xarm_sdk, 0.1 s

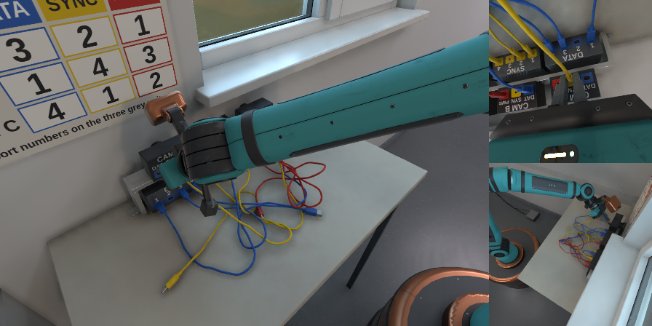R 575 643 117, 69 23 -69, -31 95 0, 11. Camera 131 655 506, 70 -26 -66, -37 -93 -3
arm.set_servo_cartesian([575.5, 643.2, 116.6, 179.7, 46.7, -162.0])
arm.set_gripper_position(83)

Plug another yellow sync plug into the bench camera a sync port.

arm.set_servo_cartesian([590.2, 648.6, 119.7, 179.7, 46.7, -162.0])
arm.set_gripper_position(0)
